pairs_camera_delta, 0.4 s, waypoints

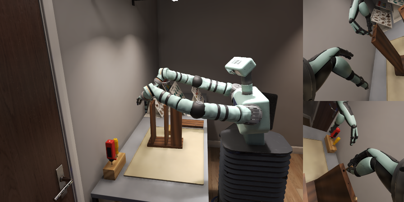R -3 -14 1531, -4 96 27, -92 7 -38, 0, tips 13 33 104, 20 45 105, 6 47 104. L -59 42 1419, -10 85 52, 49 50 -72, 81, tips 13 10 103, 17 -89 104, 4 -90 105. Base. Camera 821, -4 -95 -31

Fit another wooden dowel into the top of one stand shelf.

R: position x=+0 y=+2 z=-1 rotation rx=+0.1 ry=+0.0 rz=+0.0 grip=+1 thumb thumb_x=+0 thumb_y=+4 thumb_z=-1 index index_x=+0 index_y=-1 index_z=+0 middle middle_x=+0 middle_y=-3 middle_z=-1 | L: position x=+0 y=+1 z=-1 rotation rx=+0.1 ry=+0.0 rz=+0.0 grip=-1 thumb thumb_x=+0 thumb_y=-1 thumb_z=+0 index index_x=+0 index_y=+0 index_z=+1 middle middle_x=+0 middle_y=+0 middle_z=+0 | base forward=+0 left=+0 turn_left=+0.0
